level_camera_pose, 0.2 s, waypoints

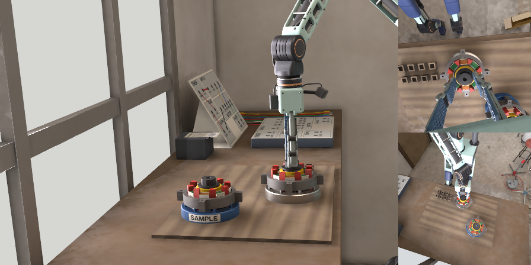R 218 379 1466, 0 100 0, -6 0 -100, 48. Base. Camera 495, -1 20 98, 100 6 0
R555595617500600500494500400048 B500500500

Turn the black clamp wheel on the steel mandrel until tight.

R555595617500600500506500400021
